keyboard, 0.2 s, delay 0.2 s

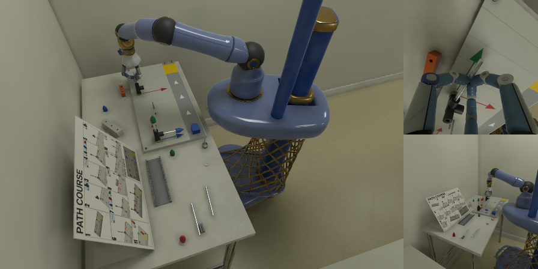R -352 818 1074, 1 100 0, 96 -1 29, 1, tips 0 -12 132, 6 4 132, -4 4 132. Base. Camera 868, -1 77 64, 100 1 0

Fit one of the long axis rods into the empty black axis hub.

> s1 z12
